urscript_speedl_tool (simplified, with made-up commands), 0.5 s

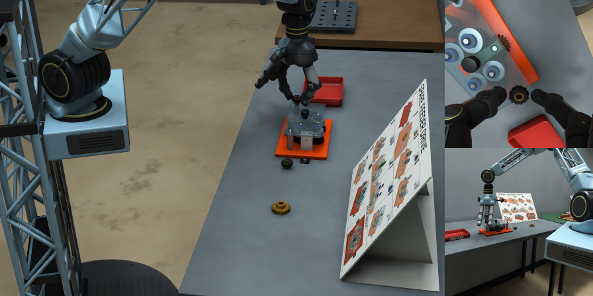R 166 853 1746, 1 100 0, -68 0 74, 35, tips 0 -30 176, 30 118 163, 0 28 178, -30 121 160. Camera 949, -2 50 86, 100 5 0

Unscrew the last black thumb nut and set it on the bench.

speedl(in_tool([-0.003, 0.000, 0.000, 0.01, 0.00, 1.84]), a=5)
rq_move(194)
set_thumb([0.000, -0.002, 0.000])
set_index([0.000, 0.002, 0.000])
set_middle([0.000, 0.000, 0.000])
set_ring([0.000, 0.002, -0.002])
